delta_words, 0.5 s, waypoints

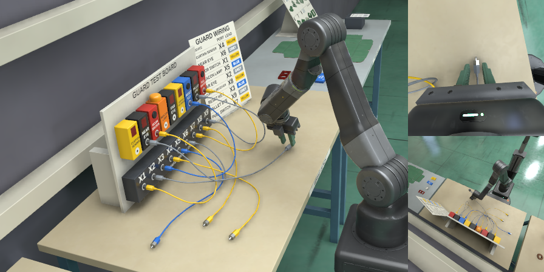R 223 880 1588, 23 93 30, 80 -1 -61, 28. Base. Camera 914, -5 46 89, 100 10 0

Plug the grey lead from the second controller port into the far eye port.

R left 1 down 16 near 1 tipaway 0 B500500500
